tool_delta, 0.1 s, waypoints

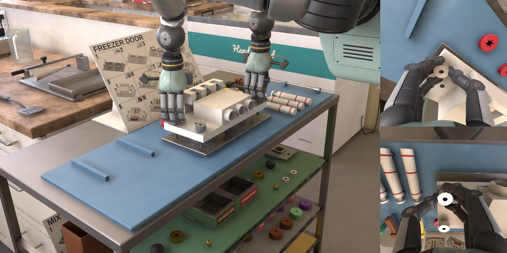R 203 474 1262, 0 100 0, -58 0 -82, 18, tips 0 -16 144, 23 7 144, 0 20 148, -23 7 145. L -60 472 1108, 0 100 0, 16 0 99, 18, tips 0 14 144, 23 -7 144, 0 -21 148, -23 -7 145. Base. Camera 566, -2 42 91, 100 4 0

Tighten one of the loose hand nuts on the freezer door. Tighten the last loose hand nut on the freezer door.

R500503504500500508485t500505498i500501501m500493497r500501501 L500496505500500509486t500496499i500498501m500507498r500498501 B500499500
